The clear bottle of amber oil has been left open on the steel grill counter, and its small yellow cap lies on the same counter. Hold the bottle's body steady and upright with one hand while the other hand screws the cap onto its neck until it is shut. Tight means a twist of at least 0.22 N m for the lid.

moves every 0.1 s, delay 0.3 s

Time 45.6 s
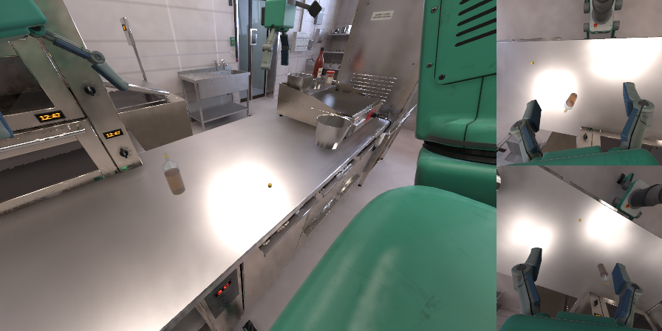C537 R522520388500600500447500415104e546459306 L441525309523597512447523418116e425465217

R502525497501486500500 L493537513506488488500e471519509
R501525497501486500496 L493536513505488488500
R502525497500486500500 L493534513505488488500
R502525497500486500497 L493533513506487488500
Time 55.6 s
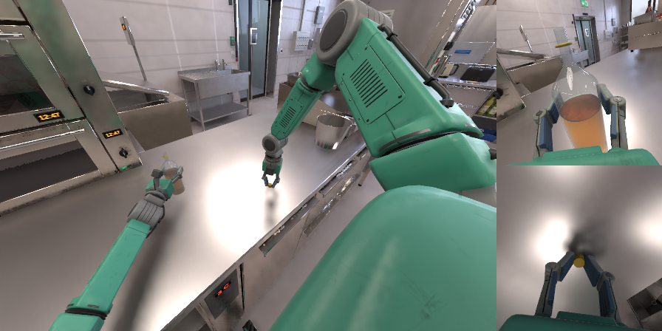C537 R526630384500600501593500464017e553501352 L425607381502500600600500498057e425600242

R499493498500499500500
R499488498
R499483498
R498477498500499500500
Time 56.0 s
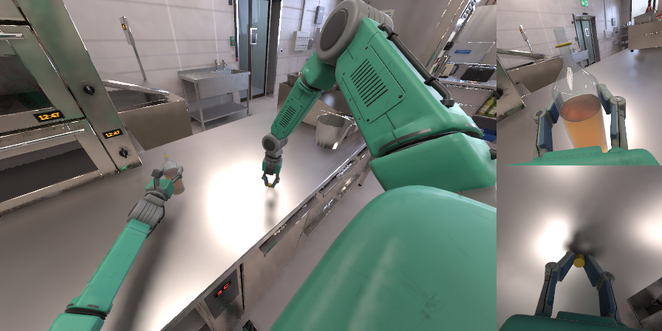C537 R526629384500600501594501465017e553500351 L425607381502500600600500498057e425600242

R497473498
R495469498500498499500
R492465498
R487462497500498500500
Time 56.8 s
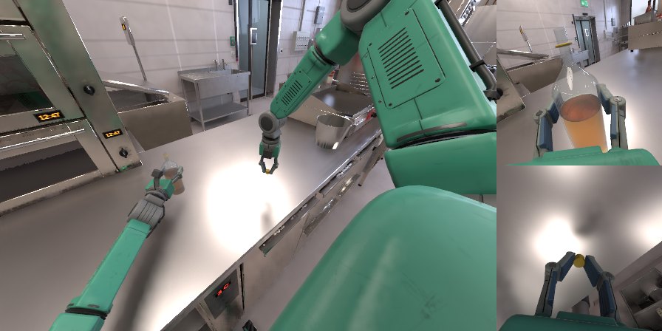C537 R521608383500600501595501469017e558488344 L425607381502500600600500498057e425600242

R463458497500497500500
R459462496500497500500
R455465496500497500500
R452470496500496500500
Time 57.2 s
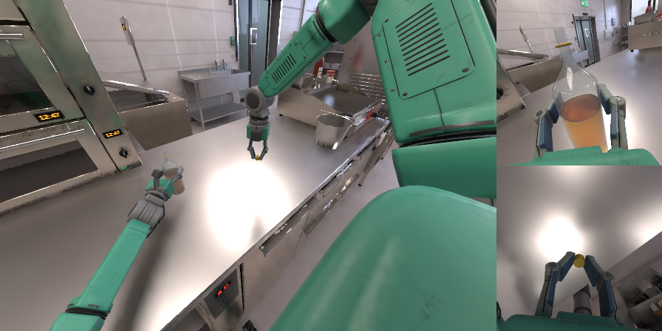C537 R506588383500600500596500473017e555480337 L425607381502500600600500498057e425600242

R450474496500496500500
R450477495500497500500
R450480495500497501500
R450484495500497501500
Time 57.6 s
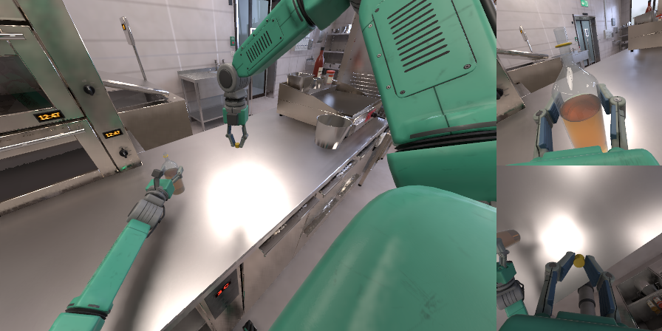C537 R486575382500600500598500479017e544479334 L425607381502500600600500498057e425600242

R451487495500497501500
R452490495500496500500
R455493495501496500500
R456496495501497501500
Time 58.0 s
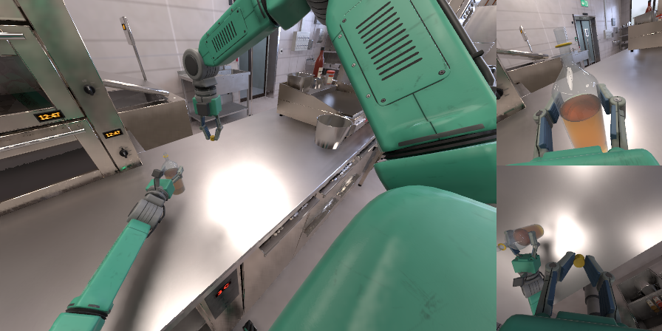C537 R465568381500600500599500483017e529483334 L425607381502500600600500498057e425600242

R458499495500497501500
R461503496500497500500
R464506496501497500500
R469508496501497501500
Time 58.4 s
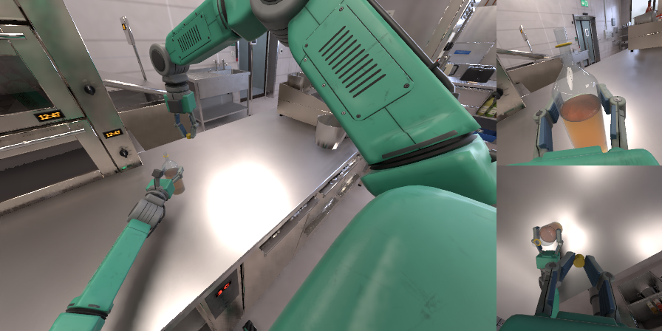C537 R446567380500600500599500488017e514491333 L425607381502500600600500498057e426600242

R473509496500497501500
R480509497500497501500
R485510497501497500500
R489510497501498500500
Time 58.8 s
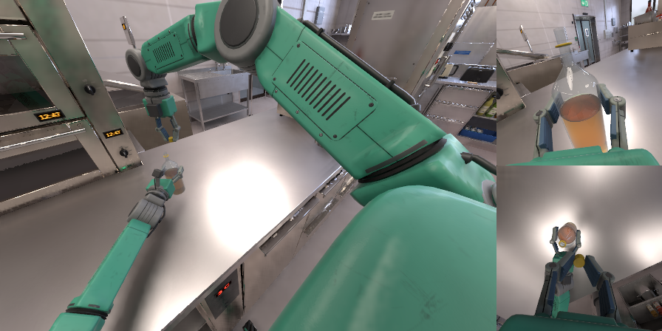C537 R432571379500600500600500493017e502503332 L425607381502500600600500498057e426600242

R492510497500498500500
R496509498500498500500
R498508498
R499505498501499501500
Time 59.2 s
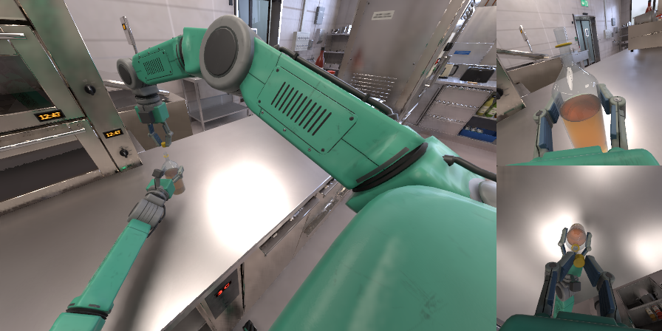C537 R426575379500600500600500496017e497511331 L426607381502500600600500498057e426600242

R500504497
R501503498500499500500
R501501498
hold
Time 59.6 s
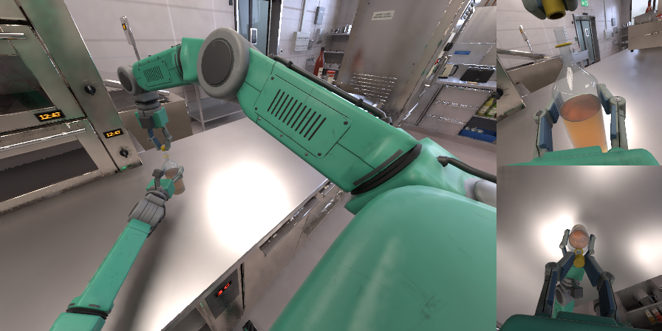C537 R425579379500600500600500498017e496512331 L426607381502500600600500498057e426600242

hold
hold
hold
hold
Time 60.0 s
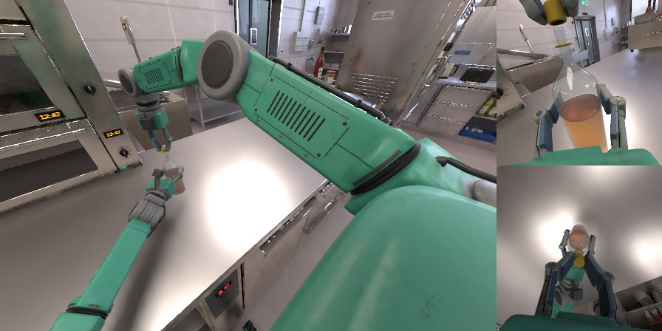C537 R425580379500600500600500499017e496513331 L426607381502500600600500498057e426600242

R502499497
hold
hold
hold
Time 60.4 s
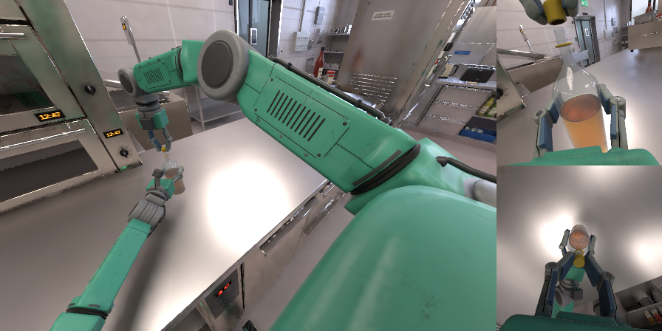C537 R425580379500600500600500499017e496513331 L426607381502500600600500498057e426600242

R501499497
R501500497
R501501497
hold
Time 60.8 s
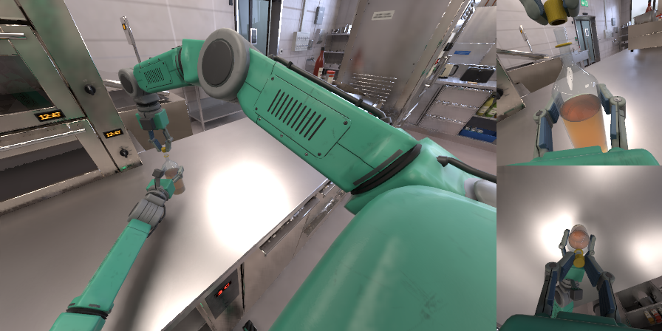C537 R425580379500600500600500499017e496513331 L426607381502500600600500498057e426600242

R502500498
R502500498
R501500498
R500500498
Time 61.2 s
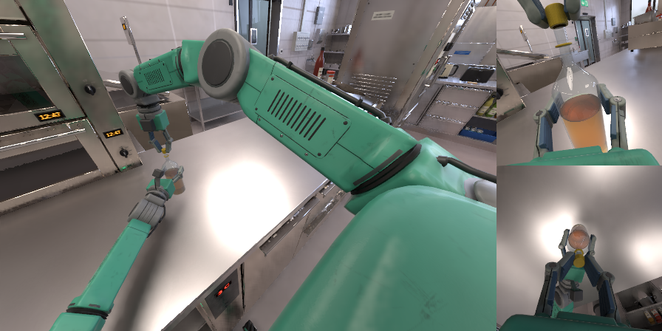C537 R426581378500600500600500499017e497513331 L426607381502500600600500498057e426600242

hold
R501499498
hold
hold
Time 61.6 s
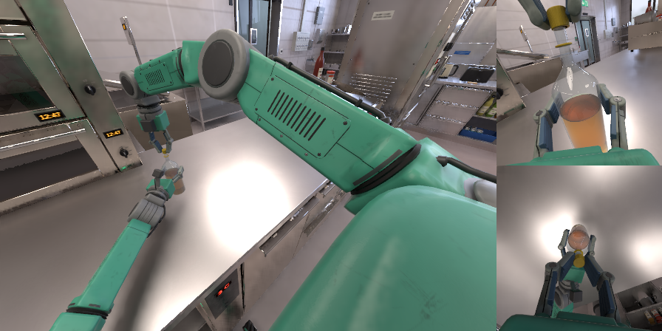C537 R425581379500600500600500499017e496513332 L425607382502500600600500498057e426600242

hold
hold
hold
hold
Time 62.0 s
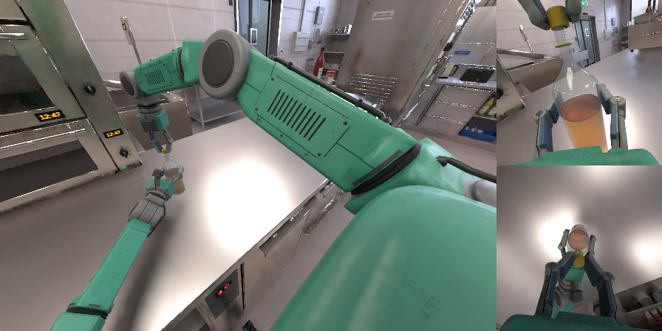C537 R426581379500600500600500499017e496513332 L426607382502500600600500498057e426600242

R501498497
R500498498
R499498498
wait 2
R501499498
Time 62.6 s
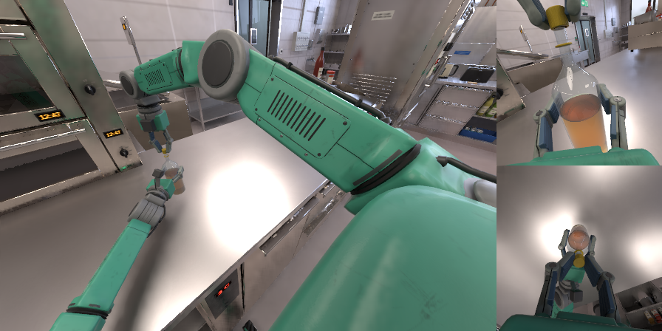C537 R425581379500600500600500499017e496514331 L426607381502500600600500498057e426600242

hold
R501500498
hold
R501500497
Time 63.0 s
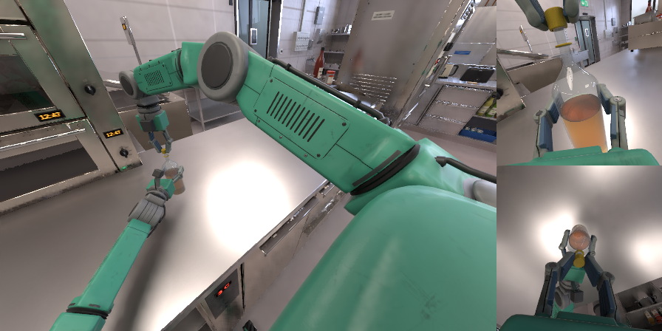C537 R425581379500600500600500499017e496514331 L426607381502500600600500498057e426600242

hold
R501500498
hold
R502500498
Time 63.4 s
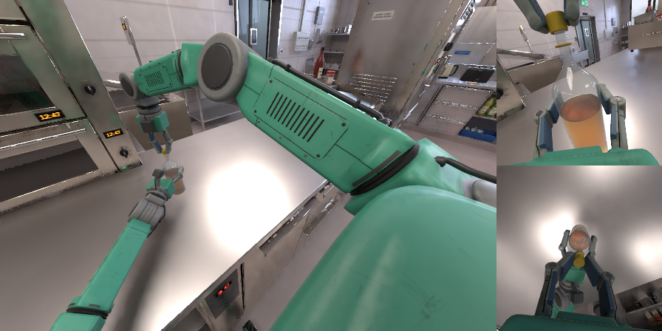C537 R425582379500600500600500499017e496514331 L426607381502500600600500498057e426600242

hold
R501499497
R500500497
hold
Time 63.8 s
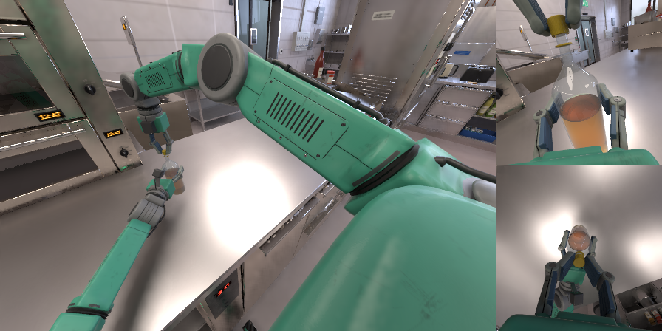C537 R425582379500600500600500499017e496514332 L426607381502500600600500498057e426600242

R501500498
R501500497
hold
R501501498
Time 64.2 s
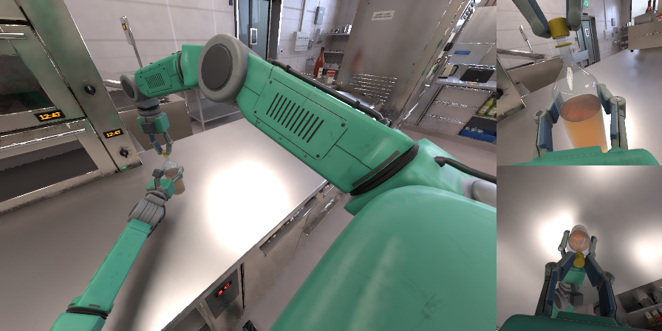C537 R425583379500600500600500499017e496514332 L426607381502500600600500498057e426600242

R501499498
hold
hold
hold
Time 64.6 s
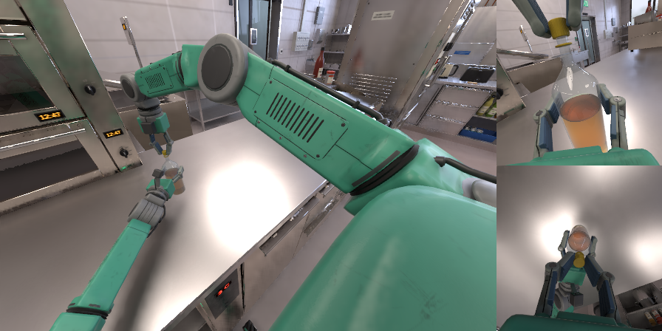C537 R425583379500600500600500499017e496514332 L425607382502500600600500498057e426600242

hold
hold
R501499497500503500500
R501499497500509500500
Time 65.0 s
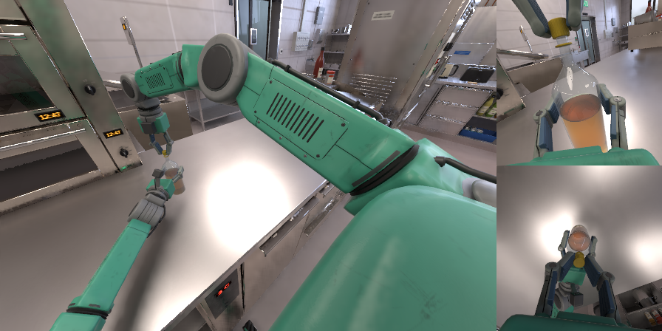C537 R425583379500600500600500499017e496514332 L426607382502500600600500498057e426600242

R500499497500515500500
R500500497500520500500
R501500497500525500500
R501500498500529500500
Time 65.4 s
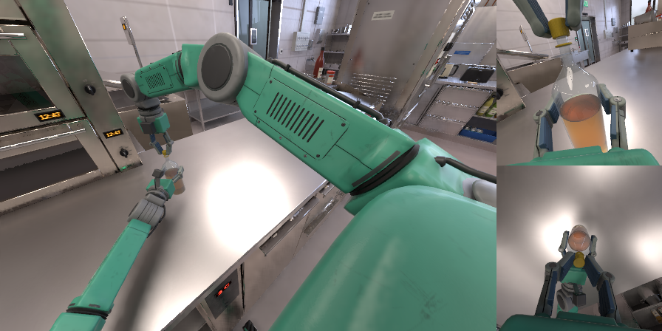C537 R425583379500600500599500487017e496514331 L425607381502500600600500498057e426600242

R501500498500532500500
R500500498500533500500 L500498498
R500500497501533500500
R501500498501533500500
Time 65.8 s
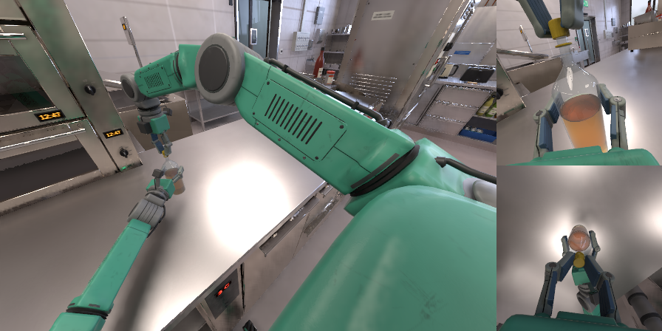C537 R425583379500600500585500448017e495514330 L425607382502500600600500498057e426600242

R501500498500533500500
R501500498500533500500
R500500498500533500500
R500500498501533501500
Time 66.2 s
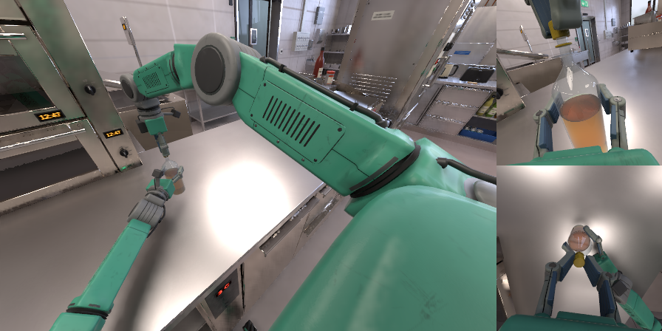C537 R425583379500600500551500414017e494513329 L425607382502500600600500498057e426600242

R501500498501533500500
R501500498500533500500
R500500498500533500500
R500500498501533500500
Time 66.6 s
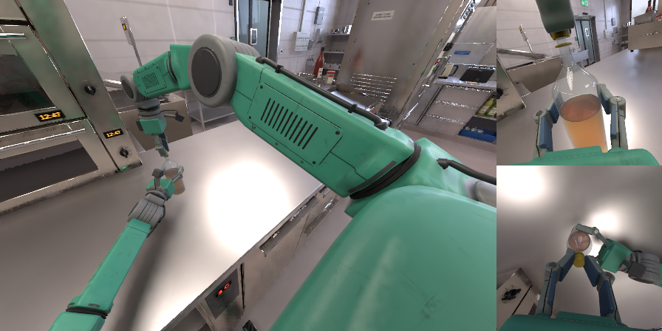C537 R425583379500600501505501400017e493513328 L425607382502500600600500498057e426600242

R500500498501533501500
R501500498500533501500
R501500499500533500500
R500499498500533500500
